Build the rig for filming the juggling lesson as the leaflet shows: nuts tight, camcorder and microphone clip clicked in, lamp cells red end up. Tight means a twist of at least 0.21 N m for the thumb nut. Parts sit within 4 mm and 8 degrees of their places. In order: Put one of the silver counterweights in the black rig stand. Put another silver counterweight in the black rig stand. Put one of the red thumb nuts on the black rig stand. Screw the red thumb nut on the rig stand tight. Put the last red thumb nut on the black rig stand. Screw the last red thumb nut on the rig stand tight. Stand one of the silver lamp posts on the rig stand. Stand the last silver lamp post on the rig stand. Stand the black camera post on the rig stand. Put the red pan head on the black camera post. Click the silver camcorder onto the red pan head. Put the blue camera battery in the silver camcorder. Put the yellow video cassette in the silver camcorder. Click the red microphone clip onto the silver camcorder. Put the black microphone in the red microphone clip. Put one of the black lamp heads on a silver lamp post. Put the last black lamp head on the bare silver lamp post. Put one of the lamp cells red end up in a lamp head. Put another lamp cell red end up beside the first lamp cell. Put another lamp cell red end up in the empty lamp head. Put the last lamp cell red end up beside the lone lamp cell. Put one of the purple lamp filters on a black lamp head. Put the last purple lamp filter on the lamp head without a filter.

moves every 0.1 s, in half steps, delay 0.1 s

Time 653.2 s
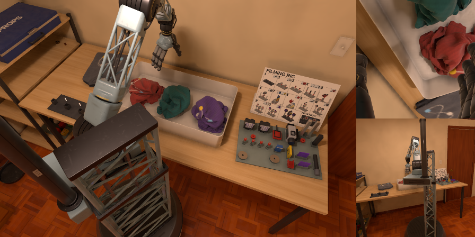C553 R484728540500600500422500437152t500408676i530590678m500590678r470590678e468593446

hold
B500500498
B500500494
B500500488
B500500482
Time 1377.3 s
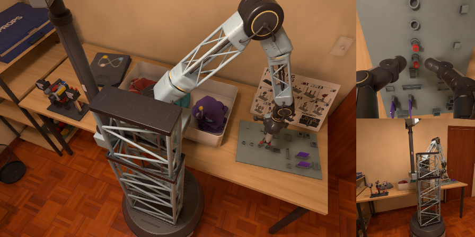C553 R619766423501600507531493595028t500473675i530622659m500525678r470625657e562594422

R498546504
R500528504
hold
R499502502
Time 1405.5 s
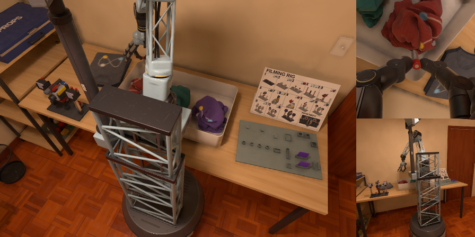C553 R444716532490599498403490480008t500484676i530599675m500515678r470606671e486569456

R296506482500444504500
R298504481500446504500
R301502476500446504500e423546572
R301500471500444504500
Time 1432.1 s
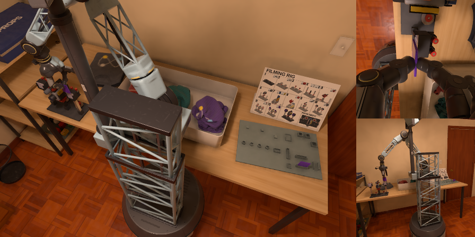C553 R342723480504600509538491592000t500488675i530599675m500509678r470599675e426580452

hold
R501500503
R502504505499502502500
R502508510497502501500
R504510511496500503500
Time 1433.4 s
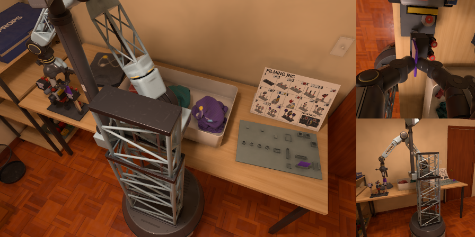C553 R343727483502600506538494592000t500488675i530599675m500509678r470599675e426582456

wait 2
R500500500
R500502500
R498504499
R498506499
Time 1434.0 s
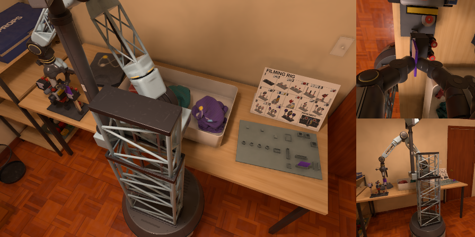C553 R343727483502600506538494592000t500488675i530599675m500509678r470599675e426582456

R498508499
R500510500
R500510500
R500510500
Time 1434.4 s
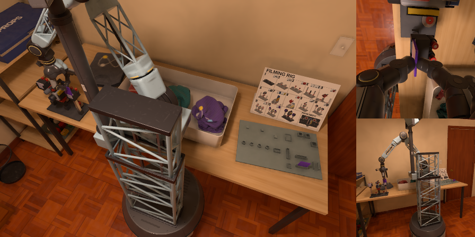C553 R343729482502600506538494592000t500488675i530599675m500509678r470599675e424582456

R501510498
R503512499
R503512499
R500510500
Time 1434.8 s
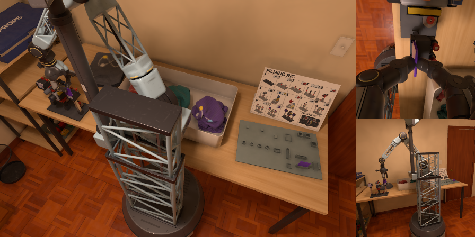C553 R343732482502600506538494592000t500488675i530599675m500509678r470599675e423583457

R500510500
R501512498
R501512498
R500510500
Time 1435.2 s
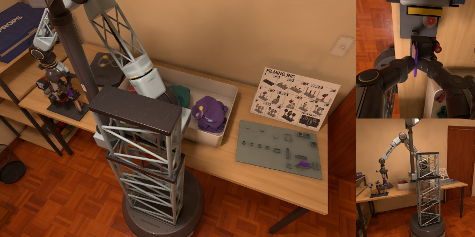C553 R343734482502600506538494592000t500488675i530599675m500509678r470599675e422584457

R500510500
R500510500
R501510498
R500508500
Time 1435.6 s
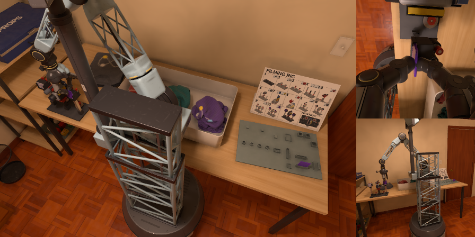C553 R343736482502600506538494592000t500488675i530599675m500509678r470599675e421585458

R500506500
hold
R502500501
R502498501
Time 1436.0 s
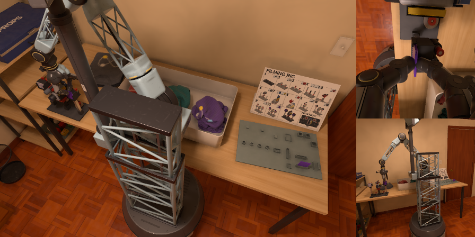C553 R343737482502600506538494592000t500488675i530599675m500509677r470599675e420586458

hold
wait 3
Rt500506498m500490496
Rt500501500m500498500
Rt500499500m500501500
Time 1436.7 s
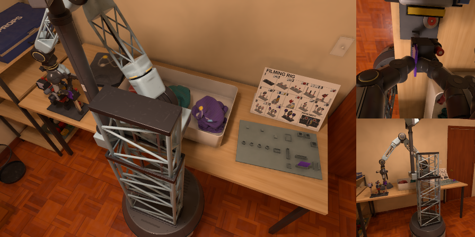C553 R343737482502600506538494592000t500488675i530599675m500509678r470599675e420586458

hold
Rt500499499m500501499
hold
Rt500496500m500504500
Rt500491500i500511493m500509500r500511493
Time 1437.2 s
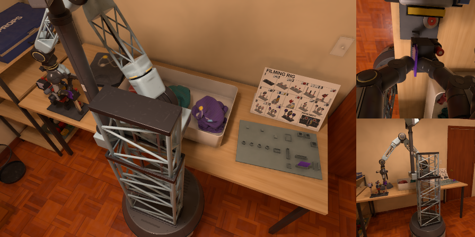C553 R343737482502600506538494592002t500486675i530599675m500511678r470599675e420586458

Ri500518488m500508500r500515491
Rt500496500i500519487r500515490
Ri500514490r500513491
Ri500508493r500505496
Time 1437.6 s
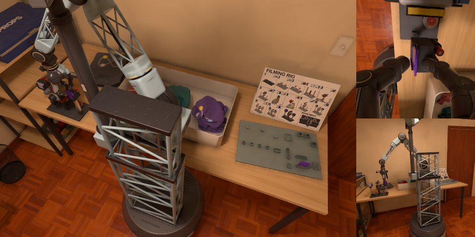C553 R343737482502600506538494592018t500479675i530618663m500519678r470614666e420586458

Ri500504496r500506495
Ri500504497r500505496
Ri500503497r500505496
Ri500504496r500505496
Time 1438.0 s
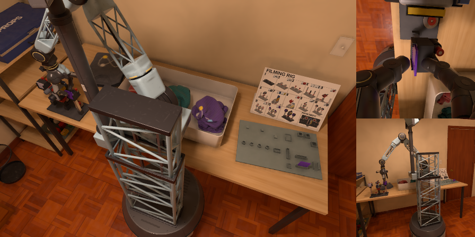C553 R343737482502600506538494592018t500479675i530622659m500520678r470619662e420586458

R503496499i500502498r500504496
R501494498r500503497
R500490500r500504497
R500488500
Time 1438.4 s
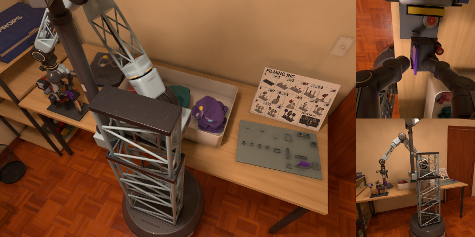C553 R343736482502600506538494592018t500479675i530624657m500520678r470621660e421585458

R500482500r500502498
R501480498r500501499
R500478500
R499480502
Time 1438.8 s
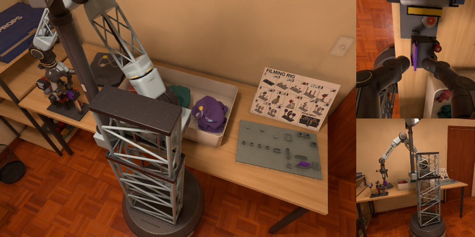C553 R343733482501600506538494592018t500479675i530624657m500520678r470625657e422584457

R499482502
R500490500
hold
hold
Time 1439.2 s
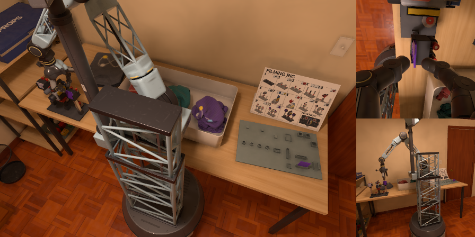C553 R343730482501600506538494592018t500479675i530624657m500520678r470625657e424583456

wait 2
R502486501t500498500m500502500
R507474503
R528470511
R552476521
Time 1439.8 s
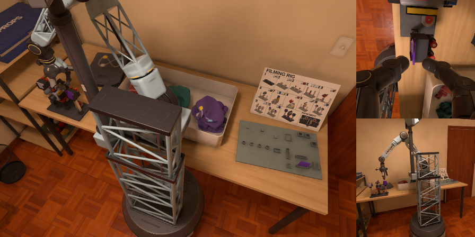C553 R344727483502600506538494592021t500477675i530624657m500521678r470625657e425582455

R574486535
R594494545
R617498552
R638498555
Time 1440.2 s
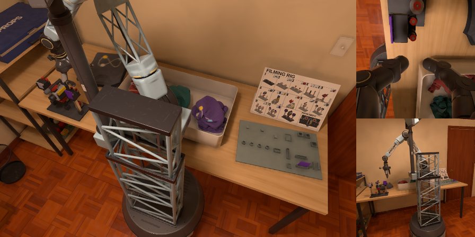C553 R360724490501600506538494592022t500477675i530624657m500522678r470625657e435577454

R654496563
R660496570
R660498570499500497500
R658498564
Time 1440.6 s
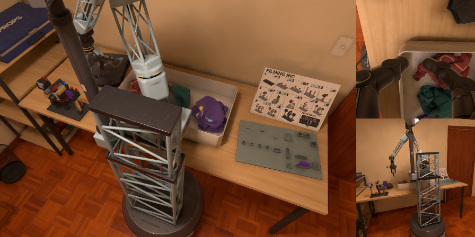C553 R391724503501600506538494592022t500477675i530624657m500522678r470625657e451571452

R656496559501498498500
R660498550
R663500540501498498500
R664502528501498498500
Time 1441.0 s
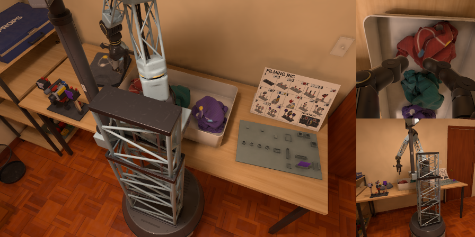C553 R424723515501600506537495593022t500477675i530624657m500522678r470625657e465567449

R665504517
R665502508502498496500
R663498498
R660496490501498498500
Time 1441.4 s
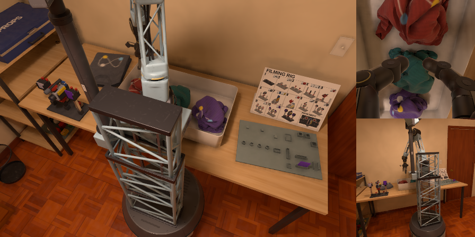C553 R458724518501600506535494593022t500477675i530624657m500522678r470625657e476565444

R661498479501498498500
R661502470
R659504463501498498500
R657502455
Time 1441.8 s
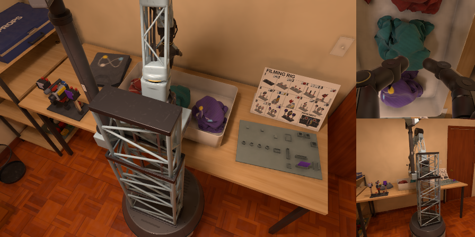C553 R491724513501600507534493594022t500477675i530624657m500522678r470625657e483564438

R655500450500498496500
R652498442500498496500
R651496435
R651496430499498497500
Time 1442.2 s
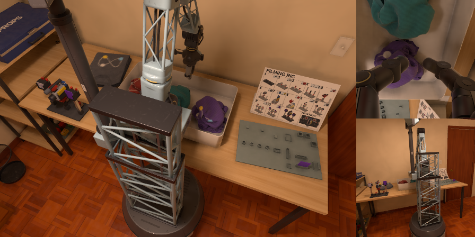C553 R522724502501600508532493594022t500477675i530624657m500522678r470625657e490563434

R654500429499498497500
R655504430499498497500
R653506425499498497500
R650506414499498497500
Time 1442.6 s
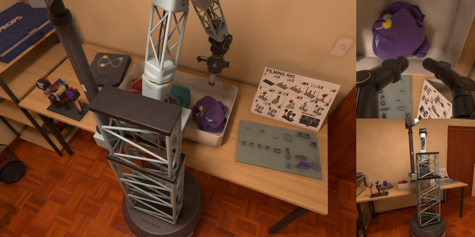C553 R553724487501600508531492595022t500477675i530624657m500522678r470625657e499564432

R646506408499498497500
R648506404499498497500e575518487
R647508402499498497500
R654508392499498497500
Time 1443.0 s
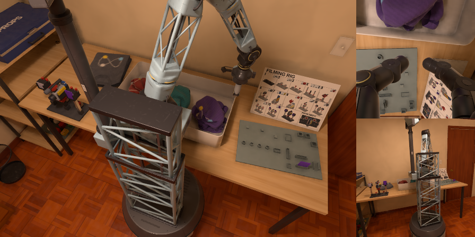C553 R582725469501600508529492595022t500477675i530624657m500522678r470625657e513567431

R658508383501498498500
R656506377501498498500
R656502368499498497500
R658498360499498497500
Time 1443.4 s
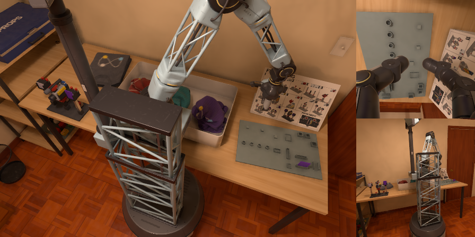C553 R614727444501600509527491596022t500477675i530624657m500522678r470625657e532573425

R655496357499498497500
R650496357501498498500
R645502359501496498500
R633522371
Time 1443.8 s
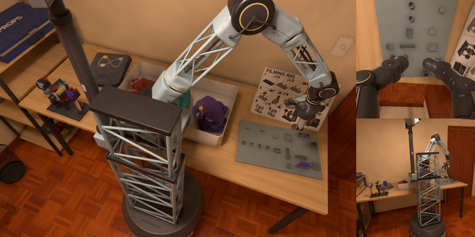C553 R646726414501600509525491596022t500477675i530624657m500522678r470625657e551584415

R621544385
R594580414
R557622450
R523644480
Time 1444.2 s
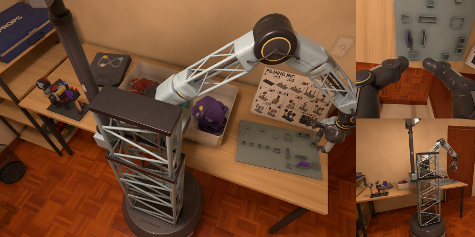C553 R668738392500600510524491597022t500477675i530624657m500522678r470625657e571602403

R504634497
R499608502
R496588505
R497568505
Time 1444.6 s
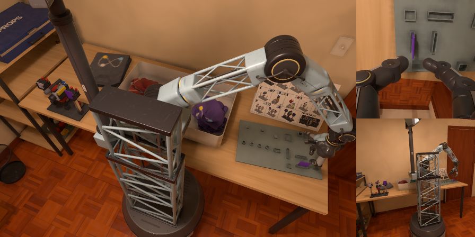C553 R670763390501600509524491597022t500477675i530624657m500522678r470625657e582617399

R497548505499500497500
R498526504
R498510504
hold
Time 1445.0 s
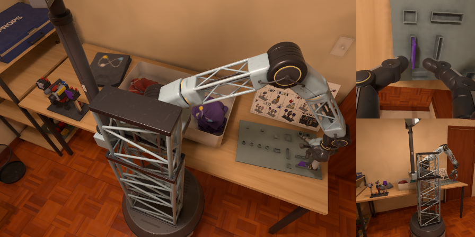C553 R670772391502600509524491597022t500477675i530624657m500522678r470625657e586623398

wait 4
R498500499
hold
hold
hold
R500502500t500502500m500497500
R500506500i500499501m500497499r500499501
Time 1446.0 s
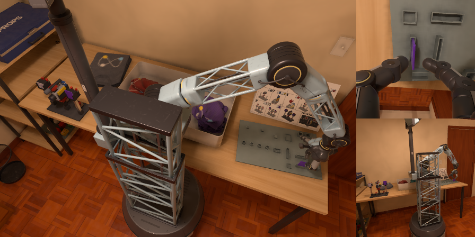C553 R669772391502600509524491597022t500477675i530624657m500522678r470625657e586623398

R500512500t500500501i500501500m500500501r500501500
R500516500t500500501m500499500
R500516500t500504499i500497503m500493498r500498502
R502516501t500501500i500499500m500499500r500499500
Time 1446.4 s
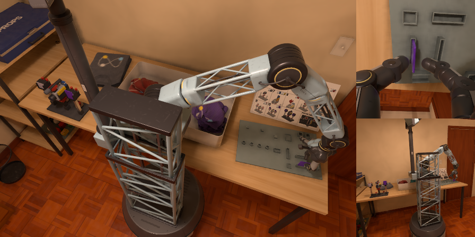C553 R669775391502600509524491597019t500478676i530625657m500520678r470625657e587624398

R502514501
R500512500i500503497r500502498
R498508499r500505496
R498506499
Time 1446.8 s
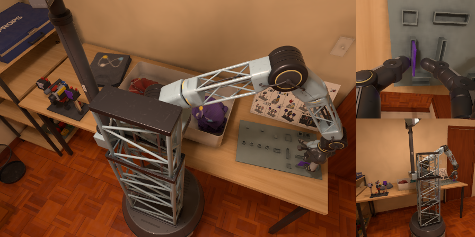C553 R670778391502600509524491597017t500479676i530621661m500519678r470621660e588626398

Rr500503497
Ri500504496
Ri500504496
hold
Rt500502500i500503497m500499500
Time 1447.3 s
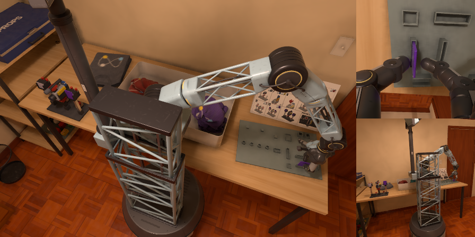C553 R670778391502600509524491597017t500479676i530622660m500519678r470625657e588627398

Rt500505500m500496500
R498500499
Rt500505500m500495500
Rt500505500m500495500
Rt500505500m500495500
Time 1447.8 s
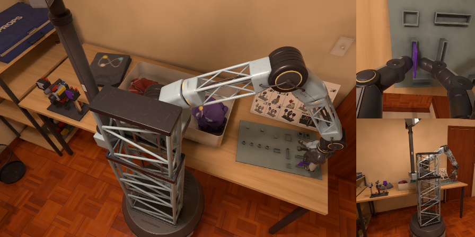C553 R669778391502600509524491597007t500484676i530621660m500514678r470625657e588627398

Rt500505500m500495500
Rt500501500m500495500
Rt500504498i500503497m500494497r500498502
Rt500508496i500499501m500488494r500493506
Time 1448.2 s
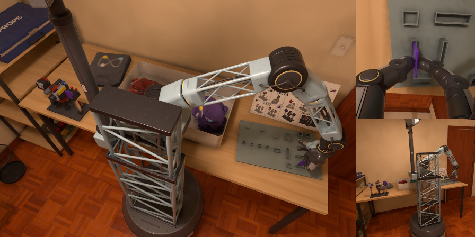C553 R669778391502600509524491597001t500487676i530621660m500511679r470625657e588627398

Rt500512494i500495504m500484491r500493506
Rt500511495i500493506m500484492r500492506
Rt500511495i500492506r500492506
Ri500493505m500484493r500492506
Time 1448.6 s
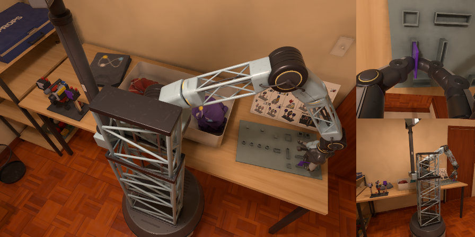C553 R669778391502600509524491597000t500488675i530615665m500510677r470616664e588627398

Rr500492505
Ri500499501r500492505
Rr500492505
Rr500492505
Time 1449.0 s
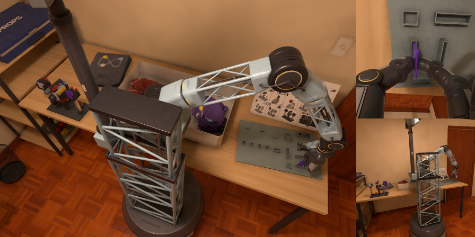C553 R669778391502600509524491597000t500488675i530607671m500510677r470606670e588627398

Rr500493504
hold
hold
R500496500
Rr500498501
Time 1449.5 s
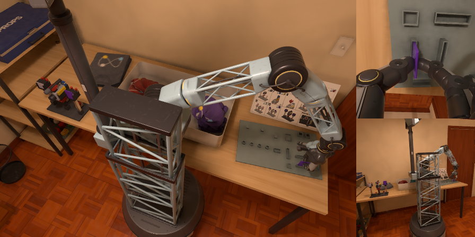C553 R669778391502600509524491597000t500488675i530608670m500510677r470599675e588627398

R497492501
R497490501
R499488502
R500488500
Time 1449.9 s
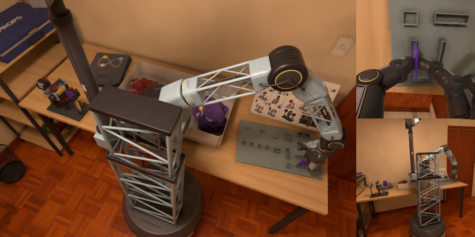C553 R669777391502600509524491597000t500488675i530608670m500510677r470597676e588626398

R500486500
R498482499
R497478501
R500476500
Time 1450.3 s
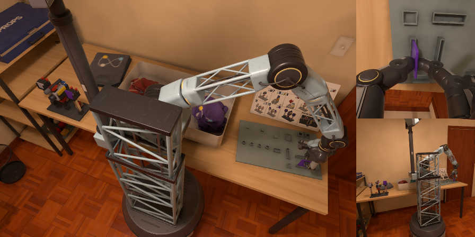C553 R669774391502600509524491597000t500488675i530608670m500510677r470597676e587624398

R500476500
R498478499
R498482499
R500486500
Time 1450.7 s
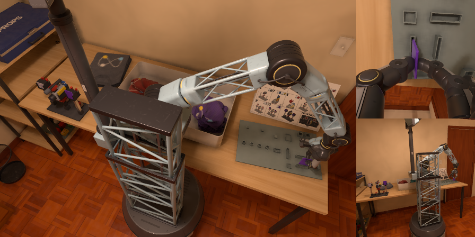C553 R669770391502600509524491597000t500488675i530608670m500510677r470597676e585621398

R500492500
hold
hold
hold
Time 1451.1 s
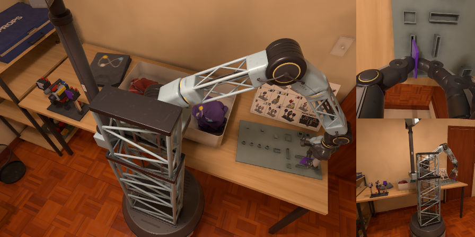C553 R669768391502600509524491597000t500488675i530608670m500510677r470597676e584620398

R500486500
R497468501e489482508
R498444499
R501426498
R501402498
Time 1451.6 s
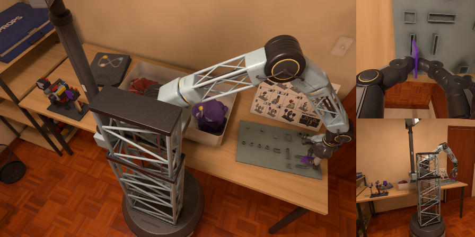C553 R669762391502600509524491597000t500488675i530608670m500510677r470597676e582616400

R496382505
R484358519
R468346535
R439366562
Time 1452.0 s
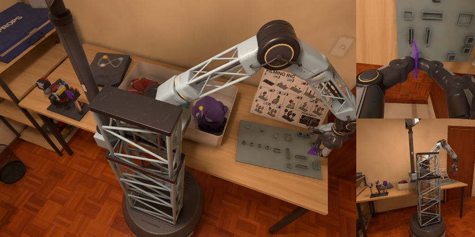C553 R668739392502600509524491597000t500488675i530608670m500510677r470597676e572603401

R411398584
R390430605
R370460624501502503500
R350486641
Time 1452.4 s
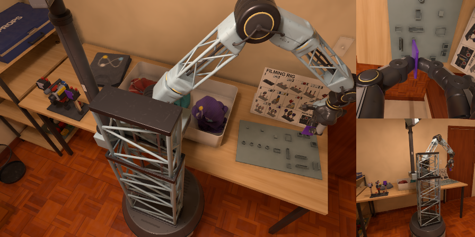C553 R652716407503600509524491597000t500488675i530608670m500510677r470597676e552585409

R336498657499502502500
R334498662499502502500
R331498659501504503500
R333498651
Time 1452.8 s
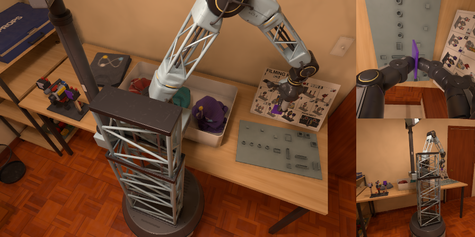C553 R620714438503600509526491596000t500488675i530608670m500510677r470597676e529572420

R336496643501502503500
R338494640
R335494632501502503500
R327496621
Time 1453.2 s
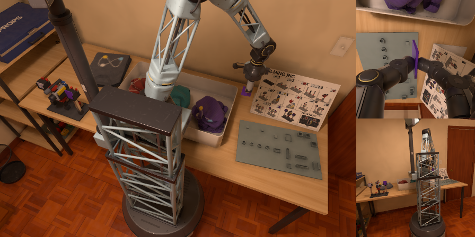C553 R587713468504600508528491596000t500488675i530608670m500510677r470597676e509565425

R318498612502502501500
R314500606502502501500
R312500601
R308498595501502503500
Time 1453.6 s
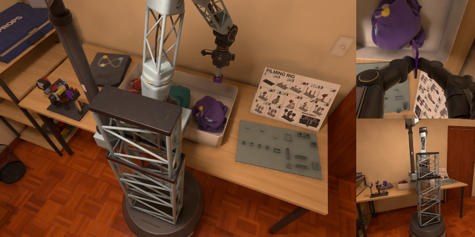C553 R551713492505600508530491595000t500488675i530608670m500509677r470597676e493562425

R304498586
R307500579501502503500
R313504575
R316502569501502503500
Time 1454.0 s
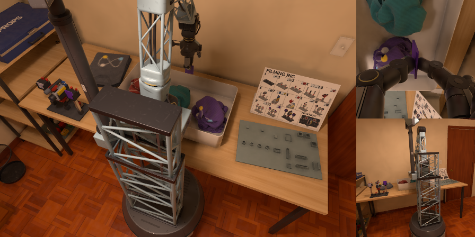C553 R512713509505600508532491594000t500488675i530608670m500509677r470597676e485562426

R316498560
R316494552503502504500
R320496538
R322500528500502504500
